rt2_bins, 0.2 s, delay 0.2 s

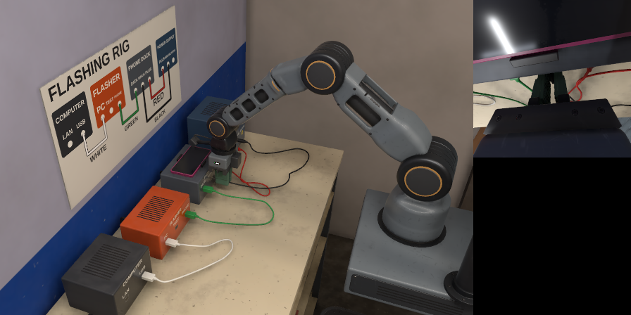R 576 -65 48, 1 0 -100, 1 -100 0, 10. Base. Camera 161 939 871, 29 -77 -57, -94 -35 0

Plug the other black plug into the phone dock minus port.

0 129 127 128 128 128 128 255 128 128 128
